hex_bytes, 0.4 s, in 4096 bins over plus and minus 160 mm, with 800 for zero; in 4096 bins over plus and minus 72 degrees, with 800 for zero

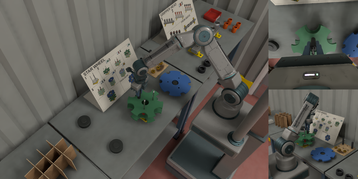R 42 1152 854, 0 100 0, 61 0 79, 18. Base. Camera 1308, 1 80 61, 100 -1 0

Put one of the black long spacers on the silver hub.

8008008008008008009E3800800800
